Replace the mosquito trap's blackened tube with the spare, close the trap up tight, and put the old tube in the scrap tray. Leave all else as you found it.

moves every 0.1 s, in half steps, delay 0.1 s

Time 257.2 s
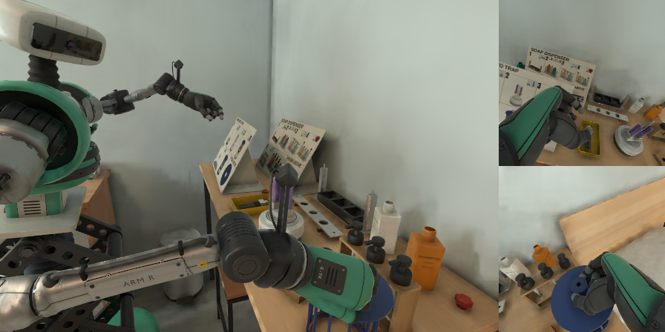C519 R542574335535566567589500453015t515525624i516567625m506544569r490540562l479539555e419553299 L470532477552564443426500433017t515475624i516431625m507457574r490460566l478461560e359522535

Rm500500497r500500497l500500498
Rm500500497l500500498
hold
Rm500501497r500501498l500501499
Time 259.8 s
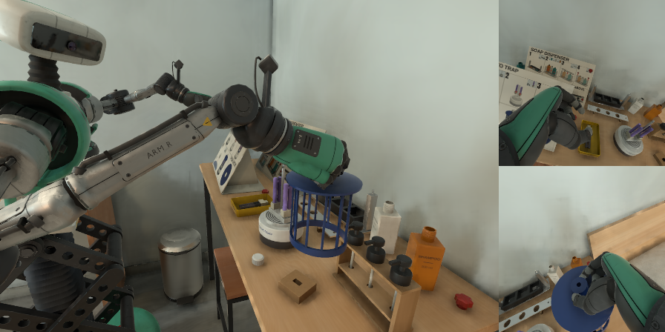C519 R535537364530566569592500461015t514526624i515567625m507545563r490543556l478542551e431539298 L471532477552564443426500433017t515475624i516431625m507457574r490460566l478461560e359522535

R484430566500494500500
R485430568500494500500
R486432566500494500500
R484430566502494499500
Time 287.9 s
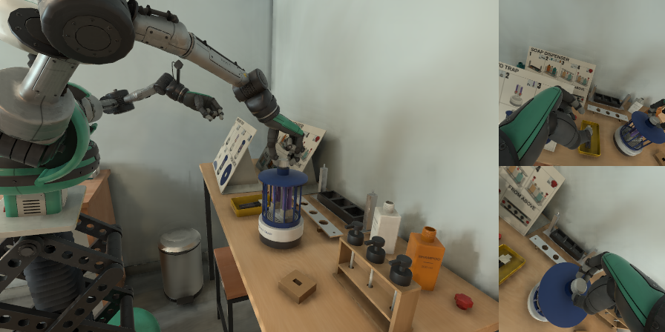C519 R524552415500600500588500547026t515526624i524568625m506567624r490540559l478540554e454481338 L470532477552564443426500433017t515475624i516431625m507457574r490460566l478461560e359522535

R501498498500408500500t500497500i500504500m500504500
R499500498502406499500
R498500499502404501500t500497500r500500502l500500502
R499500498502398501500t500497500m500501500l500500503
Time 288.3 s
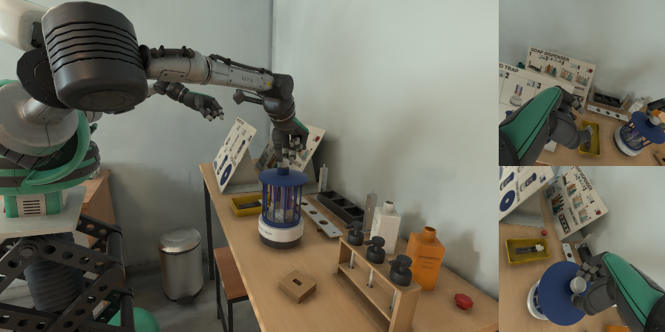C519 R524552414500600499535501594033t515523624i524572625m506571624r490540560l478540554e461499330 L470531477552564443426500433017t515475624i516431625m507457574r490460566l478461560e359522535

R500498500502392501500m501501501l500500503
R499498502502384501500r500500502l500500503
R497500503502386501500
R497500503502422501500r500500502
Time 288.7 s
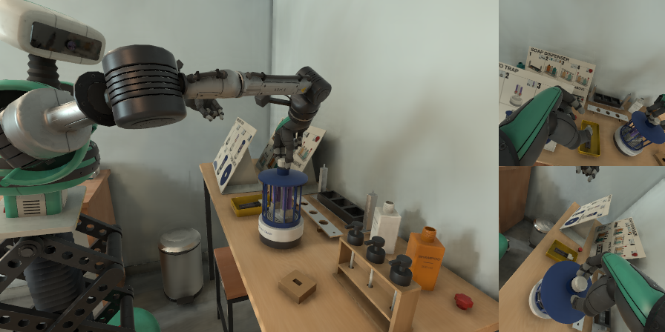C519 R525552414501600500468501595036t515521624i524573625m507573625r491540562l478539558e467504341 L471531477552564443426500433017t515475624i516431625m507457574r490460566l478461560e359522535

Rr500500502l501500501
Rr500500502
R498498499l501500501
Rr500500502
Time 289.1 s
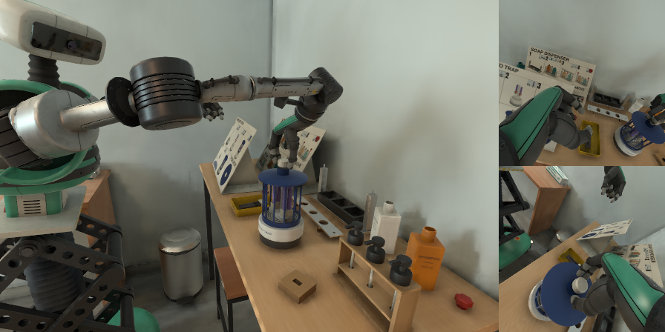C519 R524552414500600500446500584036t515521624i524573625m507572625r491540565l479539559e471507352 L470531477552564443426500433017t515475624i516431625m507457574r490460566l478461560e359522535

Rm500501500
hold
hold
hold
R501500504t500502500i500498500m500497500
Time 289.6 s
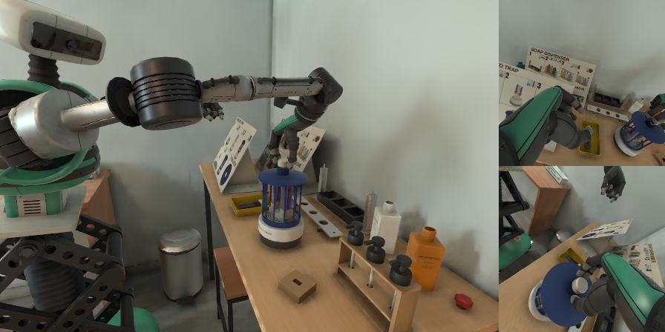C519 R524552415500600500447500585037t515521624i524573625m507573625r491540566l479539559e471507352 L471532477552564443426500433017t515475624i516431625m507457574r490460566l478461560e359522535

R502500508t500504500i500496500m500495500
R502500508i500496500m500495500
R501498502500508500500t500504500i500496500m500495500
R502500499500548500500t500503500i500496500m500495500
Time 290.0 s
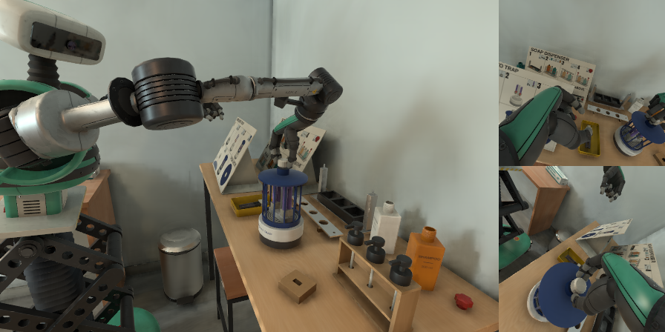C519 R525552416500600500447500585029t515525624i524569625m507568625r491540566l479539559e471507353 L471532477552564443426500433017t515475624i516431625m507457574r490460566l478461560e359522535

R501500498500594500500t500499500i500501500m500499500
R499498496500616500500t500504499i499499500m500499499r499501499l500500499
R498498499502616499500t501509498i499496499m499497498r500500497l500500497
R499498502502608499500t501514497i499492499m499493498r500500497
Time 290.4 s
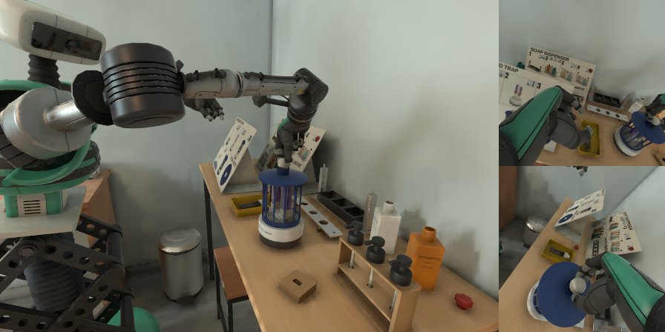C519 R525552415500600499497501600026t515526624i524568625m507566625r490540566l479539559e466503338 L471532477552564443426500433017t515475624i516431625m507457574r490460566l478461560e359522535

R497498505502600499500t502512497i499493498r500500497
R498498507499594498500t503513497r500500497l501500498
R500498506499592498500t504514497i499494498r500500497l501501498e466410536
R499498504499592498500r500500497l500501498
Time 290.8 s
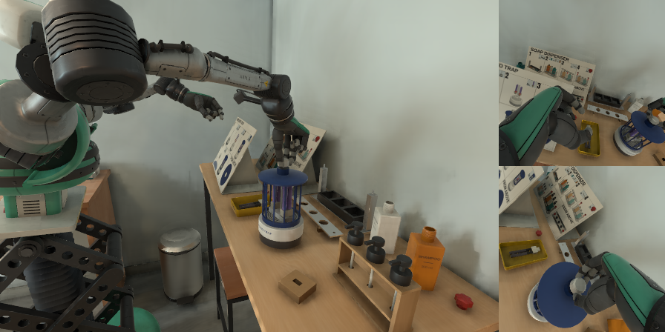C519 R525552415499600500570500572021t513528624i523566625m506562624r490540562l479540556e456488333 L471531476552564443426500433017t515475624i516431625m507457574r490460566l478461560e359522535

R499498502499578498500t502508498i500497499m500498499r500500499l500500499e475432556
R501498502499544498500t500501500i500499500m500499500r500500501l500499501
R502500501500500500500t500499500i500501500m500501500r500500502e506512492
R502500499500454500500t501498500i500502500m500502500
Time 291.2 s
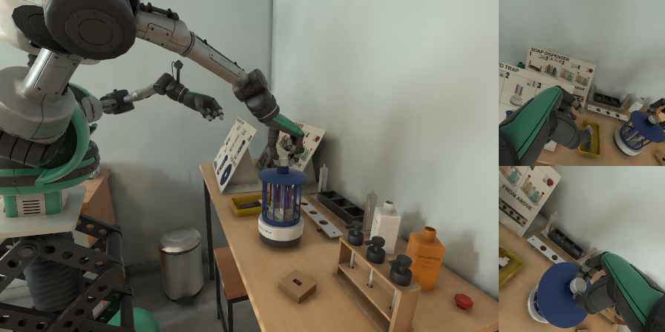C519 R524552416500600500593500536022t512527624i524566625m506563625r491540560l479540555e453479340 L470532477552564443426500433017t515475624i516431625m507457574r490460566l478461560e359522535

R501500498500424500500t501498500i500503500m500503500
R501500498500410500500t501499500i500503500m500503500
R501500498500408500500t502497500i500504500m500507500r500500502l500500502
R501500498502406499500t502497500m500507500
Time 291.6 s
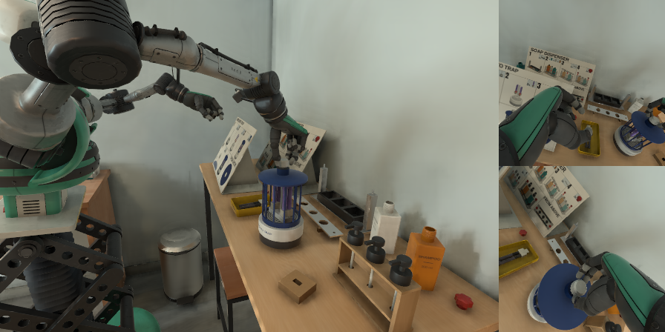C519 R524552416500600500568500573029t513523624i524569625m506566625r491540562l479539556e458491332 L470531476552564443426500433017t515475624i516431625m507457574r490460566l478461560e359522535

R501500498502400499500t502497500r500500502
R499500498502392499500t501502500m501500500r499501503l500500503
R498500501501384502500t501506500i500496500m501496500
R499500502501378502500
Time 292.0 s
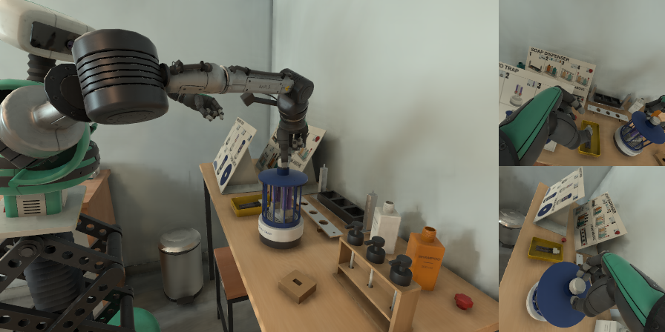C519 R525552415501600500495500600035t515521624i524572625m506571625r490540565l479539559e467504340 L470531477552564443426500433017t515475624i516431625m507457574r490460566l478461560e359522535

R497500505502410501500t500505500m500496500
R497500503501458502500t500504500i500501500m500496500
R498498499498524501500t499500500i500501500m500501500
R498498499498582501500t500505499i500498500m500499500r500500499l501500499
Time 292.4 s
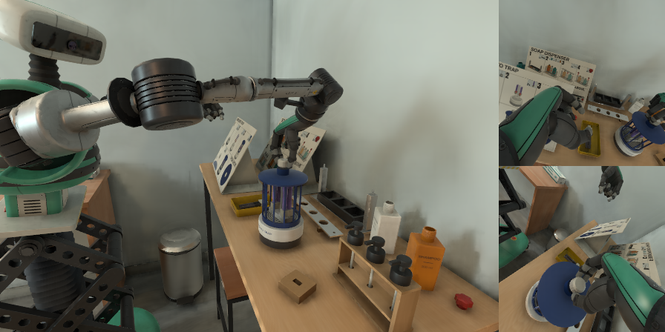C519 R525552416500600501447499585026t515527624i524569625m506567625r490541566l478539560e471507353 L471532477552564443426500433017t515475624i516431625m507457574r490460566l478461560e359522535

R497498497500612500500t501510497i499494499m500497499r500500497l501500497
R498498499500618500500t502513496i499493498m499495498
R497498503500612500500t502511497r500500497l501500497
R498498507502602499500t502511498i499492499m500495499r500500497l501500497
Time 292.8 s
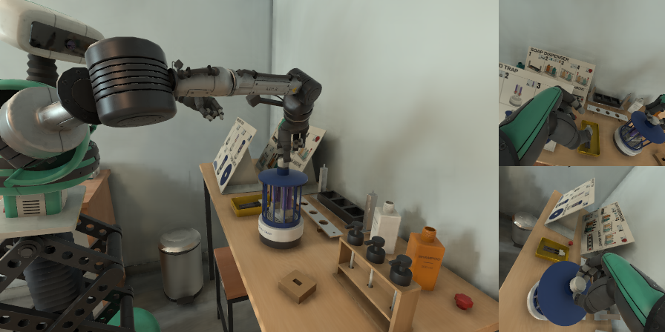C519 R525552415500600499511501599022t514529623i524568625m506565624r490540564l479539558e464502335 L471531476552564443426500433017t515475624i516431625m507457574r490460566l478461560e359522535

R498496507502596499500t503512497i499493499e464430497
R500498506502594499500m500497500r500500497l500500498
R499498504499594498500t505513497r500501497l500500498
R499498504499586498500t503509498i499496499m500498499r500500498
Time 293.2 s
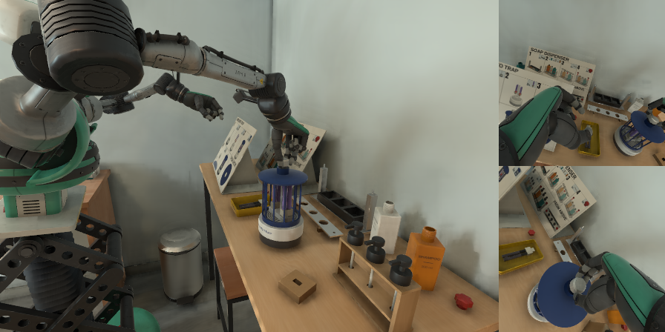C519 R525552415499600500572500569021t512529624i524566625m506564624r490540561l479540555e457489333 L470531476552564443426500433017t515475624i516431625m507457574r490460566l478461560e359522535

R501498504499554498500t501502500i500499500m500499500r500500501l501500500e486458543
R501498502499514498500t500499500i500501500m500501500l500500502
R502500499500466500500t501498500i500501500m500501500
R501500498500432500500t501498500i500502500m500502500r500500501l500500501
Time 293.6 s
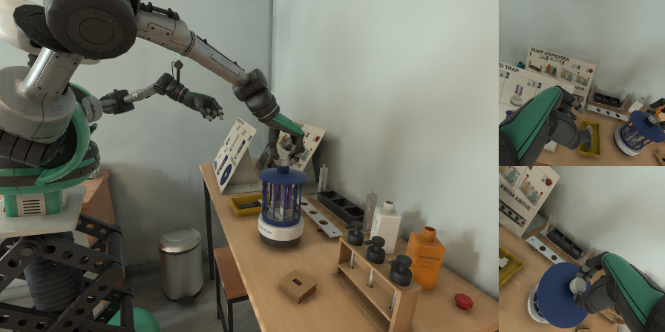C519 R524552416500600500593500537023t511527624i524567625m506564625r490540560l479540554e453480340 L470532477552564443426500433017t515475624i516431625m507457574r490460566l478461560e359522535

R503502497500414500500t501499500i500503500m500503500
R501500498500408500500t502498500i500505500m500506500r500500501l501500501
R502500499500408500500t502498500m500506501r500500502l500500502
R502500499502402499500t503498500l500499502
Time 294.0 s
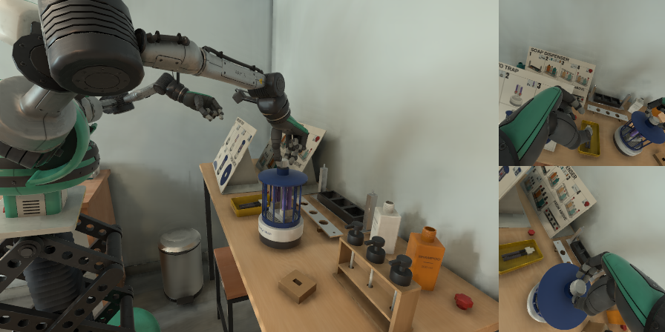C519 R525552416500600500553500585033t513522624i524571625m506569625r490540562l479539556e460497331 L470531477552564443426500433017t515475624i516431625m507457574r490460566l478461560e359522535

R499500498502394499500t502499500m500502500r500500502l500500502
R498500499502386501500t501506500i500495500m500495500r500500503l500500503
R498500501501378502500t500505500
R497500503502396501500t500505500i500495500
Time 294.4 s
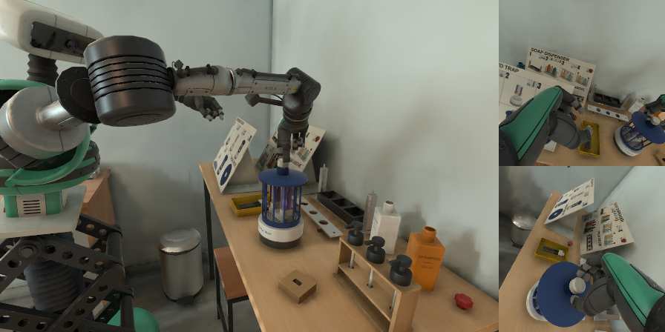C519 R525552415500600500491500600034t515522624i524572625m506571625r490540564l478539558e466504339 L470531477552564443426500433017t515475624i516431625m507457574r490460566l478461560e359522535

R497500505500442500500t500504500i500499500m500496500
R498500501498504501500t500502500i500499500m500499500l501500500
R499500496498566501500t500507498i500497499m500497499r500500498l501500498
R499498496498606501500t501512497i499494499m500496498r500500497l501500497
